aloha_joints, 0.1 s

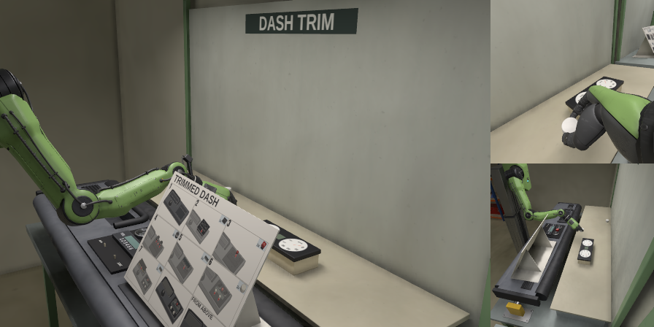R joints 17 24 85 -54 84, 646 -367 978, 62 26 -74, 40 -92 1, 17, tips 16 25 124, 15 69 125, 6 45 63, -10 43 56. Torso joints 820. Base. Camera -264 -1389 1505, 67 69 -27, 72 -69 1
[0.305, 0.412, 1.487, -0.936, 1.470, 0.18, 0.016, 0.025, 0.124, 0.015, 0.069, 0.125, 0.006, 0.045, 0.063, -0.010, 0.043, 0.056, 0.820, 0.000, 0.000, 0.000]

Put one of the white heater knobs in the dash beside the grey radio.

[0.288, 0.414, 1.509, -0.942, 1.474, 0.02, 0.018, 0.044, 0.119, 0.018, 0.050, 0.120, 0.006, 0.045, 0.063, -0.010, 0.043, 0.056, 0.820, 0.000, 0.000, 0.000]
